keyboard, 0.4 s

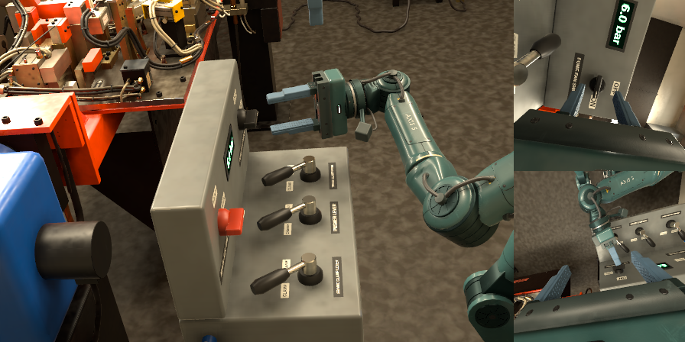R 54 375 1029, 0 100 0, -7 0 -100, 110. L -30 549 988, -99 1 -16, -1 -100 -1, 52. Camera 1593, -6 56 83, 99 11 0

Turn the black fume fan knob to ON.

L> d68 r33 s8 i9 e9 l2 z47
